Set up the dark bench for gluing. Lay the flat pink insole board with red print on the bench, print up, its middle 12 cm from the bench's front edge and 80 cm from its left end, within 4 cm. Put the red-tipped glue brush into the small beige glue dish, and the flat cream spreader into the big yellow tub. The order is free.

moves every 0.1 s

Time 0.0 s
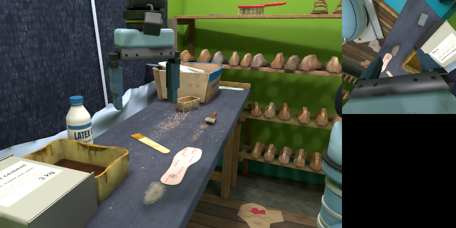C518 R490537379500600500408500460094e586429407

R500499500500500500460
R502501506500501500460
R506503516500502500460
R511507530500503500460
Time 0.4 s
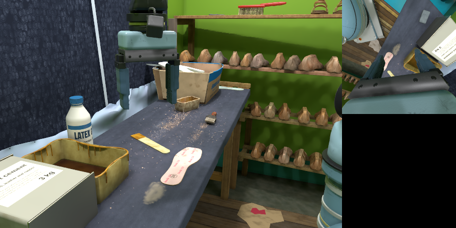C518 R491538382500600500408500461082e587428408

R515510543500505500468
R517512550500505500500
R518513551500505500500
R518513551500506500500
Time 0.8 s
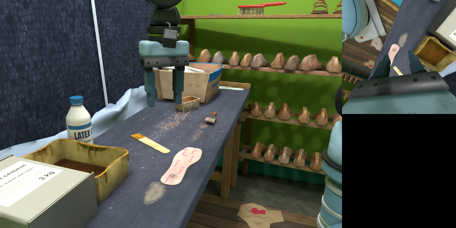C518 R498544402500600500405500468050e592426413

R518513551500506500500
R518512551501506500500
R518512551501506500500
R518513551500505500500
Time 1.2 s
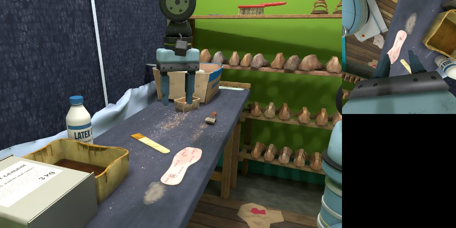C518 R507550427500600500403500478050e596425418

R518513551500505500500
R518513551501506500500
R518513551501506500500
R518513551500506500500
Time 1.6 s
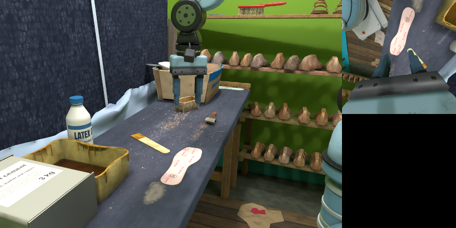C518 R515556449500600500401499486050e596425422

R518513551500506499500
R518514551501505499500
R518514550501505500500
R518513551500506500500
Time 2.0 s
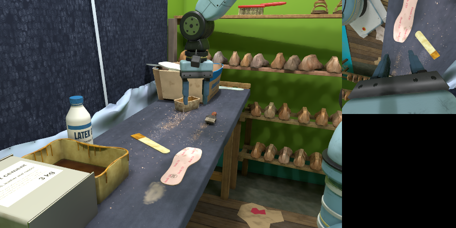C518 R523563471500600500400500494050e592427429

R517513551500506500500
R518513551501506500500e485507517
R518513550501506500500
R518514551501505500500
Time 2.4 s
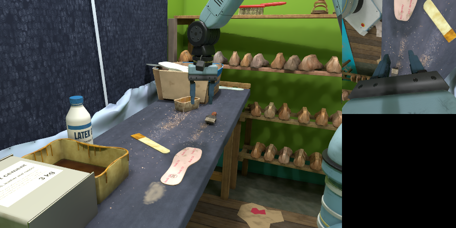C518 R530569492500600500400500503050e586430437

R518514552500505500500
R518514550500506500500
R518514550501506500500
R518514550501506500500
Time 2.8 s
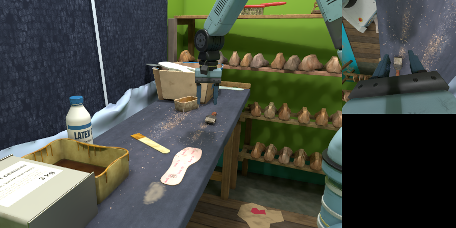C518 R538576514500600500401500511050e581435449

R517514551500506500500
R518515551500505500500
R518516550501505500500
R518516549501506500500
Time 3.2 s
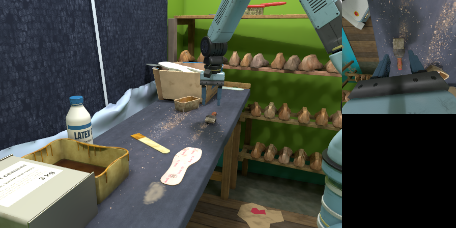C518 R546583536500600500402500519050e577442464

R517517549501506500500
R515516543501505500500
R511514531500504500500
R507508517
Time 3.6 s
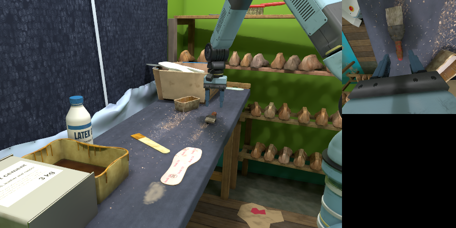C518 R551590552500600499403500526050e575450478

R503503507
hold
hold
hold
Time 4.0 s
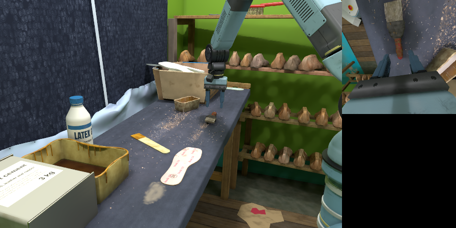C518 R552590553500600500403500526050e574451479

hold
R500498499
R500496499
hold
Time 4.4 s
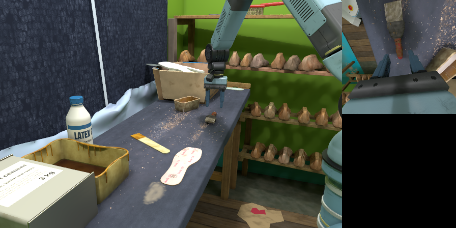C518 R551590553500600500403500526050e575451479

hold
hold
R500507499
R499516499500501500500
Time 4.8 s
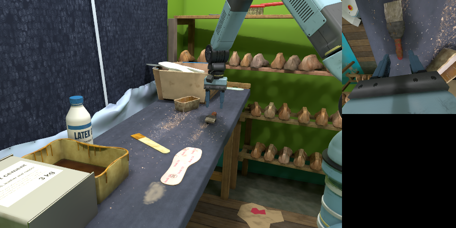C518 R551592553500600500403500526050e574452479

R499524499
R499525499
R500520500
R501511500
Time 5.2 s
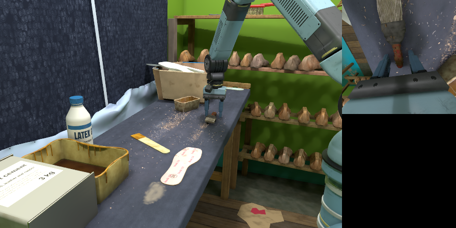C518 R551601553500600499404500527050e571457484

hold
hold
R500502499500500500460
R500502499500500500460
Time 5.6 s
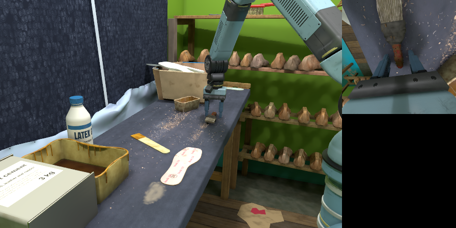C518 R551602553500600500404500527050e571457485

R500502499500500500460
R500502500500500500460
R500502500500500500462
hold
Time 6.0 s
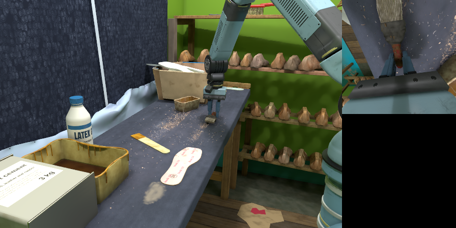C518 R551602553500600500404500527022e571457485

hold
hold
hold
hold
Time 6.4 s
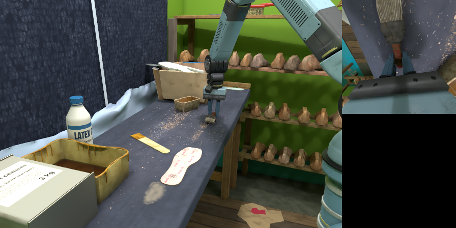C518 R551602553500600500404500527022e571457485

R500494500501501500500
R499486502502503499500
R496474509505506498500
R493467517509509497500
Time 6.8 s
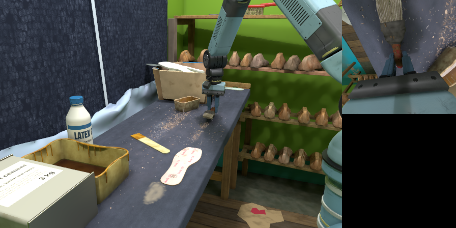C518 R550596555501600504405500531022e570455481

R489465524511511495500
R486467529511512494500
R485472532511513493500
R485474534512513493500e464518485
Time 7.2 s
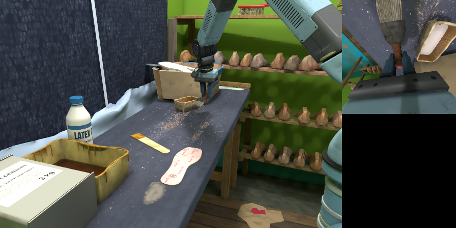C518 R544582568513597519413502550022e560456472

R483477534511513493500e462524488
R483478535511513493500
R483482536510512492500
R484486534510512491500
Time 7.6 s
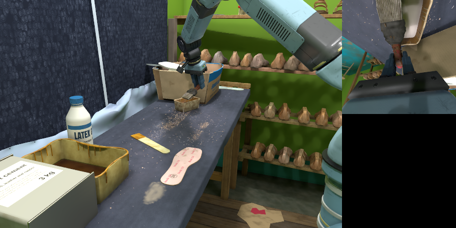C518 R537574584528591530424502565022e545468469

R487492527508510493500
R491497518506507495500
R496499509
hold
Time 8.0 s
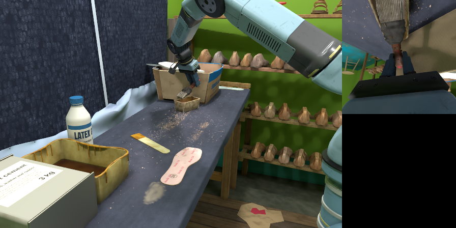C518 R534573590537587533430502572022e537479471

hold
hold
R500504499
R500511500
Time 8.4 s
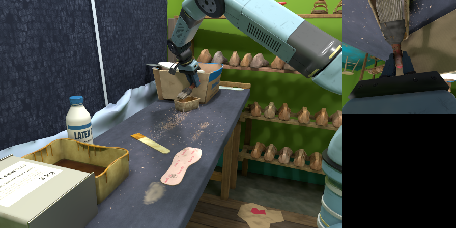C518 R533575590536587533430502572022e537479471

R501520500
R501525499
R500525499
R500520500
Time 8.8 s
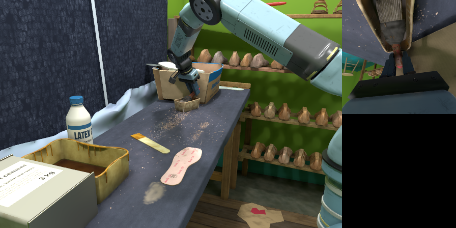C518 R534585591537587533430502572022e534484474

R501512499
R500506499500500500514
R500501499500500500511
hold
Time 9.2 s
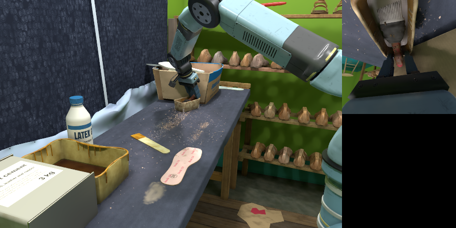C518 R534588590537587533430502572033e533486474

hold
hold
hold
R499491498
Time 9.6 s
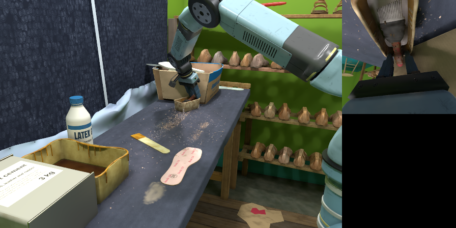C518 R534588590537587533430502572033e534486474

R497483496
R494475489499497501500
R491475480498494502524
R488480466497489503500
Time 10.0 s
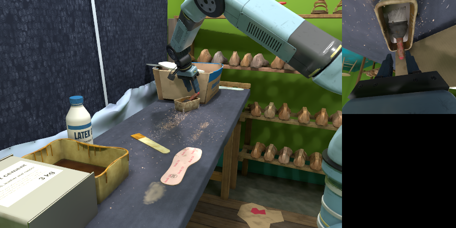C518 R531579584533588533426502567041e536479470

R484491454496484503500
R483497448495482504500
R483501447495482504500
R484502447495482503500
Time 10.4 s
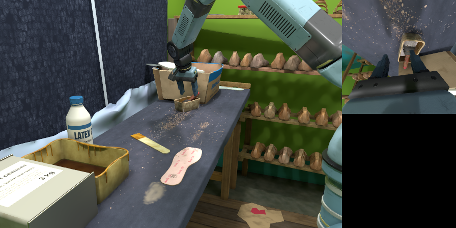C518 R523579563519592534411501545057e542464457

R483503445494482502500
R484503446493482502500
R483504446493482502500
R484504447493482502500
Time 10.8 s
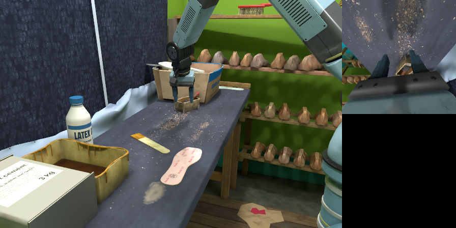C518 R516581540508595530402502520057e550453449

R483505446493482502500
R484505446493482501500
R484505445493482500500
R485505445493482500500
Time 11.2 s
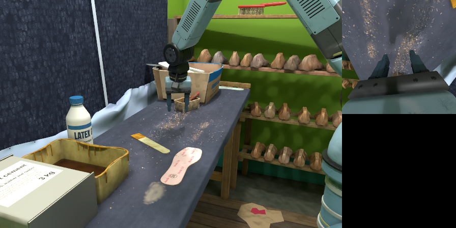C518 R509584517500598521400502493057e557447445

R485506446493482500500
R485507446493482499500
R484508446494482499500
R485508446494482499500
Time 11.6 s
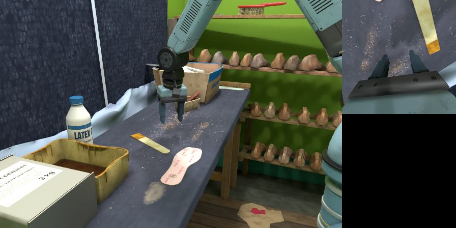C518 R502587494497599512406501466057e560444442

R486508447493482498500
R486510447493482497500
R487511449494482497500
R490511458495485498500
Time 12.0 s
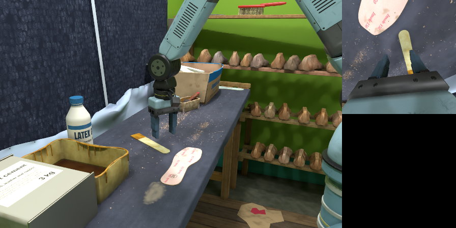C518 R496592472499600502418500443057e558445440

R493509471497490498500
R497506485498495499500
hold
hold
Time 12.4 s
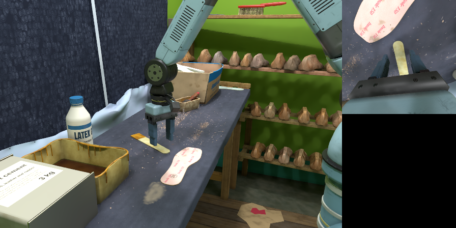C518 R495595467500600500422500437057e555446440

hold
R499503500
R498509500
R499514500
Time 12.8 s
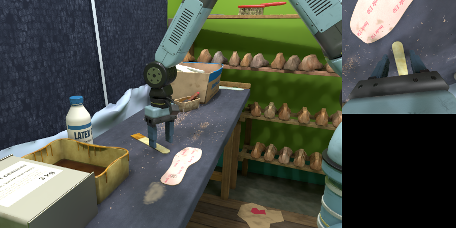C518 R494597467500600500422500437057e554448440

R499514500
R500511500
R500505500
hold
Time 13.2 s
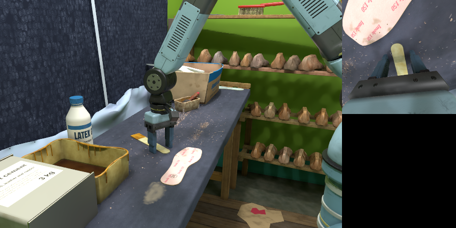C518 R494602467500600500422500437057e551450441

R500500499
R500500499500499500460
R500500499500499500460
R500500500500500500460
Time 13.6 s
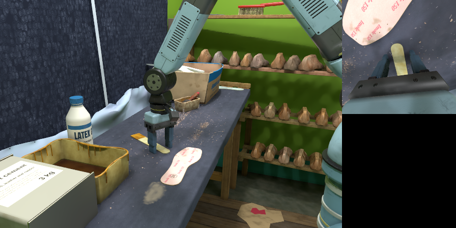C518 R494602467500600500422500437051e551450441

hold
R500500499500500500460
R501500500500500500462
hold
